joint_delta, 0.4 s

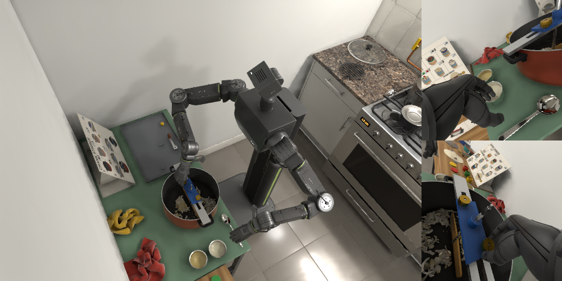R joints 78 29 -96 108 47 -56 52, 492 15 174, 0 0 -100, 78 63 0, 13, tips 10 21 105, 13 56 106, 6 38 59, -8 34 53, -18 33 48. L joints -35 50 24 125 58 -55 16, 371 357 123, 0 -24 -97, -100 0 0, 35, tips 13 -15 105, 18 -63 105, 3 -63 105, -10 -64 102, -24 -66 92. Torso joints 819. Base. Camera 820 721 1620, -33 -49 -81, -88 48 6

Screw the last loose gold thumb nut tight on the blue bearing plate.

R500500500500500499500506t494497500i507503500m500500500r500500500l500500500 L501500499500500500500501t500500499i500500500m500500500r500500500l500500500 B500500500
